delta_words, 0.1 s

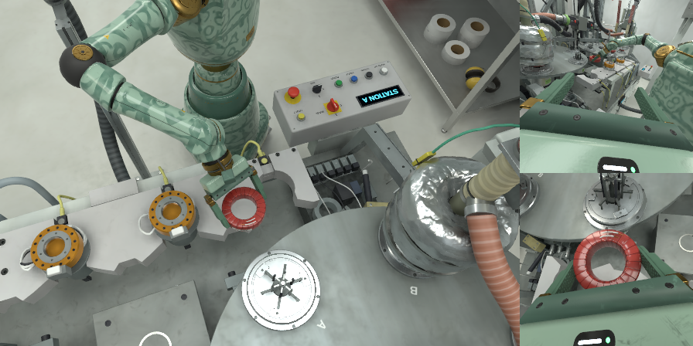R -20 900 343, 42 74 -52, -76 -2 -65, 105. L 347 727 949, -61 7 -79, -79 4 62, 110. Camera 992, 2 90 44, 100 -2 0

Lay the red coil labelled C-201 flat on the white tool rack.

R left 24 down 27 away 43 ccw 1 close 10 L right 0
